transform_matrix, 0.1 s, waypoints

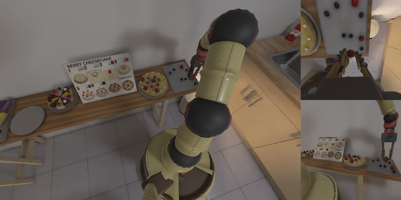R 425 -429 120, 0 0 -100, -21 -98 0, 29. Base. Camera 34 153 865, 43 -24 -87, -49 -87 0
matrix: 0.977 -0.214 0.002 0.425 -0.214 -0.977 0.002 -0.429 0.002 -0.002 -1.000 0.120; gripper: 0.029
base: 0.000 0.000 0.000

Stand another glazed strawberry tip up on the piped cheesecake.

matrix: 0.973 -0.229 0.003 0.436 -0.229 -0.973 0.002 -0.402 0.003 -0.003 -1.000 0.128; gripper: 0.024
base: 0.000 -0.001 0.000
